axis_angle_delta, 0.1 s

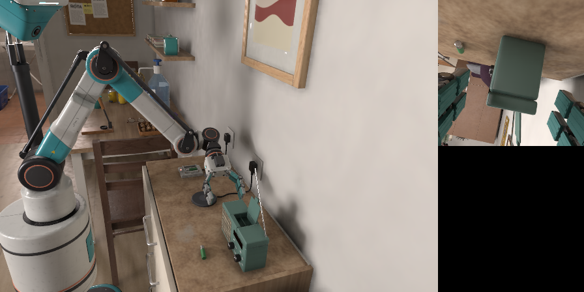R 617 -238 98, -2 -88 -48, 100 -2 1, 100. Camera 289 -1056 692, 31 86 -42, 95 -32 4

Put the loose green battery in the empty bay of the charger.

position: -1.7 0.7 1.4; rotation: 0.92 -0.24 -0.30 8.4; gripper: 9.0
